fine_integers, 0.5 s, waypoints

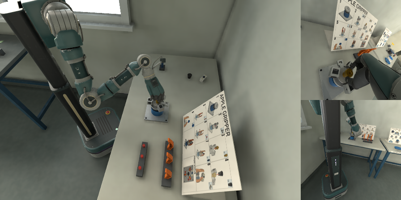R 348 -449 935, 0 0 -100, 2 -100 0, 13, tips 14 27 124, 15 66 125, 7 45 63, -10 43 56, -22 42 51. Base. Camera 27 -913 1653, 31 53 -79, 86 -52 -1
34825,-44874,93485,-31370,-365,-40,1302,1432,2735,12400,1483,6577,12533,679,4497,6311,-999,4291,5586,-2179,4172,5094,0,0,0

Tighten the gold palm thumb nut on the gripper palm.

34880,-44874,93479,-31357,-418,27,0,1711,4066,12048,1685,5111,12132,677,4506,6312,-1011,4318,5567,-2119,4106,5098,7,-2,4
